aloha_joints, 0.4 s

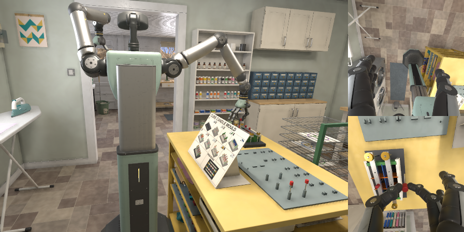R joints 8 126 -98 94 -1 31 -5, 34 -749 1030, 0 1 -100, 1 100 1, 8, tips 0 -16 144, 23 78 145, 0 10 146, -23 77 145. L joints 159 16 -143 85 -83 65 -140, 503 221 1435, 0 0 -100, 0 -100 0, 126, tips 0 76 145, 23 -74 147, 0 -74 147, -23 -74 147. Torso joints 864. Base. Camera -1236 81 1432, 93 -24 -26, -25 -97 3
[2.782, 0.284, -2.494, 1.490, -1.449, 1.131, -2.443, 1.00, 0.000, 0.076, 0.145, 0.023, -0.074, 0.147, 0.000, -0.074, 0.147, -0.023, -0.074, 0.147, 0.133, 2.197, -1.704, 1.647, -0.026, 0.547, -0.079, 0.07, 0.000, -0.016, 0.144, 0.023, 0.078, 0.145, 0.000, 0.010, 0.146, -0.023, 0.077, 0.145, 0.864, 0.000, 0.000, 0.000]

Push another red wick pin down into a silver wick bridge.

[2.783, 0.285, -2.494, 1.491, -1.450, 1.131, -2.443, 1.00, 0.000, 0.076, 0.145, 0.023, -0.074, 0.147, 0.000, -0.074, 0.147, -0.023, -0.074, 0.147, 0.088, 2.111, -1.572, 1.429, -0.101, 0.675, -0.036, 0.00, 0.000, -0.007, 0.141, 0.023, 0.078, 0.145, 0.000, -0.005, 0.140, -0.023, 0.077, 0.146, 0.864, 0.000, 0.000, 0.000]
